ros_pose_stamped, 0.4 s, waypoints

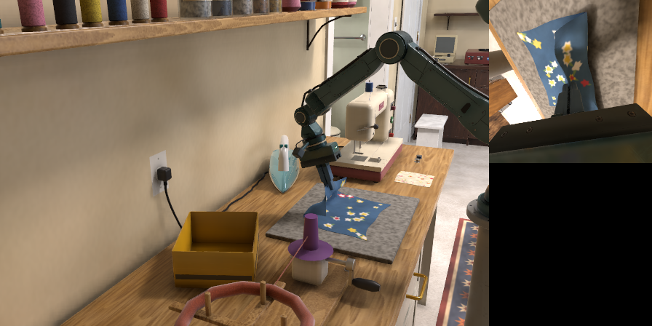R 457 -86 95, -35 1 -94, 94 -4 -35, 2. Camera 65 1157 608, 45 -83 -32, -88 -47 -3
pose: {position: {x: 0.4575, y: -0.0865, z: 0.0953}, orientation: {x: -0.710, y: -0.681, z: 0.127, w: 0.126}}
gripper: {position: 0.0020}

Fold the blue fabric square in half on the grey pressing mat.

pose: {position: {x: 0.4198, y: -0.0841, z: 0.0862}, orientation: {x: -0.720, y: -0.689, z: 0.060, w: 0.059}}
gripper: {position: 0.0000}
